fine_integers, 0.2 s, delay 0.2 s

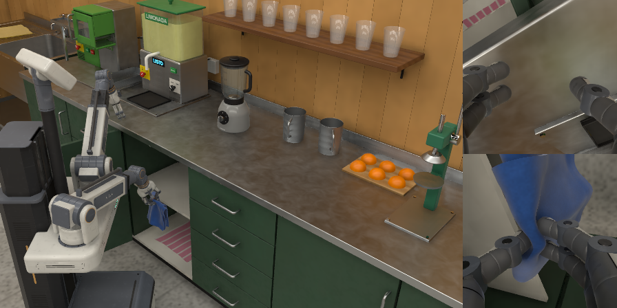R 295 304 623, 22 37 -90, -79 -47 -39, 2, tips 0 -14 146, 12 5 146, -12 6 146. L 109 641 954, 23 26 -94, -25 95 20, 52, tips 0 36 145, 12 -34 147, -12 -34 146. Camera 628 -1809 2073, 2 87 -49, 100 -2 1
29538,30387,62272,-23683,12792,-283,249,0,-1423,14554,1152,499,14650,-1151,573,14594,10901,64109,95374,-3228,28420,3454,5241,0,3554,14538,1151,-3439,14685,-1152,-3357,14608

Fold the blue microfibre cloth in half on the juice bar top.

33088,34022,55848,-22332,12144,-851,0,0,875,13336,1152,-1283,13700,-1152,-967,13836,10904,64123,95360,-3230,28420,3455,5267,0,3596,14510,1152,-3392,14611,-1151,-3394,14614
